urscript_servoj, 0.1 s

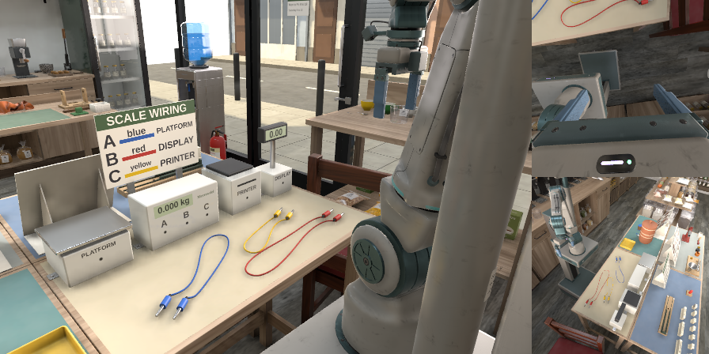R joints 15 -15 -31 109 -8 84 -44, 239 -252 399, 0 0 -100, 0 -100 0, 110. Torso joints 517. Base. Camera -177 472 568, 70 -61 -38, -66 -75 0
servoj([0.2540, -0.2611, -0.5487, 1.9019, -0.1357, 1.4649, -0.7729])
rq_move(0)
set_torso([0.517])
set_base([0.000, 0.000, 0.0000])

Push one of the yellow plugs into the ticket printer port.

servoj([0.2543, -0.2611, -0.5483, 1.9035, -0.1357, 1.4633, -0.7726])
set_torso([0.490])
set_base([0.000, 0.000, -0.0001])
